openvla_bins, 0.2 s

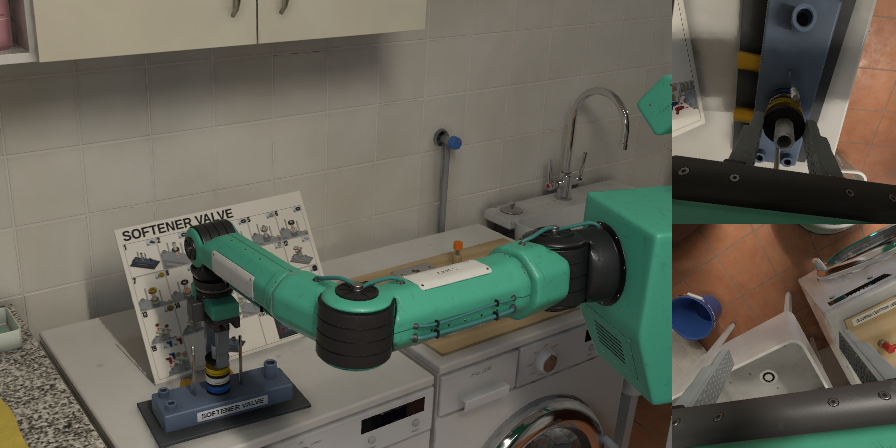R 806 -20 1881, -2 93 36, -97 8 -25, 110. L -207 225 1472, -2 93 38, 47 34 -82, 41. Base. Camera 869, 2 -93 -37

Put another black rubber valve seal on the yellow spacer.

128 128 128 128 128 128 255 128 133 130 128 128 128 134 128 128 128
